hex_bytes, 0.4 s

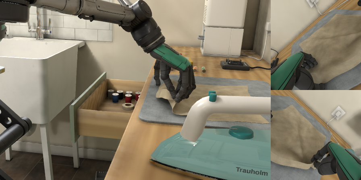R 107 244 730, 1 100 0, 100 -1 -6, 0, tips 11 49 121, 23 55 127, 5 62 124, -13 55 123, -28 54 109. L 122 277 954, 1 100 0, -99 1 15, 57, tips 15 -11 124, 21 -83 125, 4 -82 125, -13 -83 121, -28 -86 109. Camera 471, 1 31 95, 100 -3 0

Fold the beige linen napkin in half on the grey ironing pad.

800800800800800800FFF8008008008008008008008008008008008008008008008017D17F98008008009DE8007E67FA8008437FE7F78477F880185B801804855802
